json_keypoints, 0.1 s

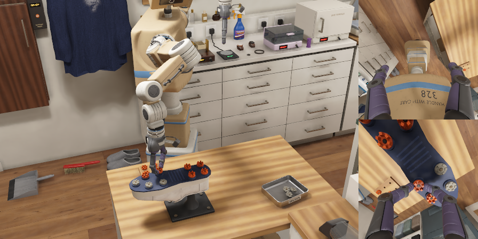R 80 -704 993, 0 0 -100, -26 -97 0, 18, tips 0 -17 145, 0 18 146. L 283 -28 1268, 0 0 -100, 0 -100 0, 126, tips 0 75 146, 0 -74 147. Base. Camera 361 -1873 1880, -14 86 -50, 99 14 -4
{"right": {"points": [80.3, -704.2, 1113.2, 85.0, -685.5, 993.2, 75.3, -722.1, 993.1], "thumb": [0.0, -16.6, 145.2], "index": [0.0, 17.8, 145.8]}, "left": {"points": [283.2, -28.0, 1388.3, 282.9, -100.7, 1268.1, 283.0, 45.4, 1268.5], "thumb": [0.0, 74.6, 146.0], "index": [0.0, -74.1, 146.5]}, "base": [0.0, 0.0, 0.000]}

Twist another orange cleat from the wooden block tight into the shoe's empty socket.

{"right": {"points": [80.8, -704.7, 1109.5, 83.8, -693.1, 989.5, 77.8, -715.4, 989.4], "thumb": [0.0, 1.1, 137.2], "index": [0.0, -9.6, 132.8]}, "left": {"points": [283.2, -27.8, 1388.2, 283.0, -100.6, 1268.1, 283.0, 45.5, 1268.4]}}
